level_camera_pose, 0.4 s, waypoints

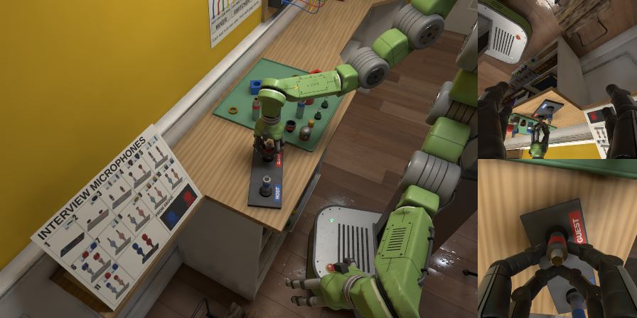R 102 873 786, 0 100 1, 94 0 -35, 18, tips 18 -17 145, 18 17 146, -18 6 146, -18 -4 146. L 193 765 295, -18 87 47, -94 0 -35, 126, tips 18 74 147, 18 -74 147, -18 -74 147, -18 74 147. Base. Camera 946, 0 76 65, 100 0 0
R525718446500600501594500465018t500500500i500500500m500500500r500500500 L548691324482587547406500465126t500500500i500500500m500500500r500500500 B500500500

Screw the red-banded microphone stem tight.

R524719447501600500578500437004t500516493i501474489m500474485r500525485
